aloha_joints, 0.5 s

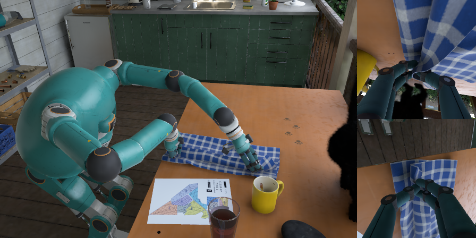R joints 111 67 -76 118 99 -56 -11, 454 -25 33, -1 50 -87, 9 86 50, 0, tips 0 -1 144, 12 7 147, -12 1 145. L joints 126 19 -95 40 -98 49 145, 781 -65 32, 59 -15 -79, 8 99 -12, 0, tips 0 4 142, 12 -5 144, -12 -5 144. Torso joints 312. Camera 736 -1013 783, -22 83 -50, 97 24 -4
[2.194, 0.338, -1.663, 0.700, -1.712, 0.862, 2.531, 0.00, 0.000, 0.004, 0.142, 0.012, -0.005, 0.144, -0.012, -0.005, 0.144, 1.931, 1.161, -1.322, 2.068, 1.730, -0.970, -0.191, 0.00, 0.000, -0.001, 0.144, 0.012, 0.007, 0.147, -0.012, 0.001, 0.145, 0.312]

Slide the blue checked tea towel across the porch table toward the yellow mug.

[2.201, 0.333, -1.680, 0.711, -1.734, 0.862, 2.560, 0.00, 0.000, -0.018, 0.128, 0.012, 0.012, 0.135, -0.012, 0.013, 0.134, 1.916, 1.187, -1.311, 2.080, 1.743, -0.956, -0.214, 0.00, 0.000, 0.009, 0.138, 0.012, -0.005, 0.141, -0.012, -0.006, 0.142, 0.312]
